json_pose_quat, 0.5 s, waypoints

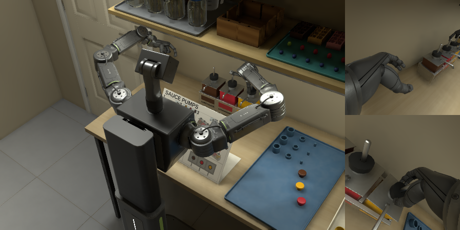R 625 -116 194, 0 0 -100, 100 1 0, 40, tips 12 13 104, 20 65 105, 5 65 105, -8 33 48, -18 33 44. L 580 359 243, -16 -62 -76, -97 26 0, 49, tips 13 -8 104, 20 -70 106, 5 -70 106, -8 -34 55, -18 -33 50. Base. Camera -767 -805 1391, 56 50 -66, 62 -78 -6
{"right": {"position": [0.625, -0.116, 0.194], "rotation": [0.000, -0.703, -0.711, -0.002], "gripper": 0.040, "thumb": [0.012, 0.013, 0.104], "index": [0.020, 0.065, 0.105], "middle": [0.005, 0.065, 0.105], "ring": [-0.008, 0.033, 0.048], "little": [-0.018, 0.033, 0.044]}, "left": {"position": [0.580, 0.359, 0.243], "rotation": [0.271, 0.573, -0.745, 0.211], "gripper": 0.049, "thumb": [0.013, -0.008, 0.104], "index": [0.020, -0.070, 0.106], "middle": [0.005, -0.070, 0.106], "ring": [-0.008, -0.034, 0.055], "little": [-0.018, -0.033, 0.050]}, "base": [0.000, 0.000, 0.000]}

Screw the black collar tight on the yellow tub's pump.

{"right": {"position": [0.626, -0.116, 0.195], "rotation": [-0.001, -0.723, -0.691, -0.002], "gripper": 0.046, "thumb": [0.012, 0.009, 0.104], "index": [0.020, 0.069, 0.105], "middle": [0.005, 0.069, 0.105], "ring": [-0.009, 0.034, 0.047], "little": [-0.018, 0.034, 0.043]}, "left": {"rotation": [0.270, 0.573, -0.745, 0.210], "thumb": [0.013, -0.008, 0.105], "middle": [0.005, -0.070, 0.105], "little": [-0.018, -0.032, 0.050]}}
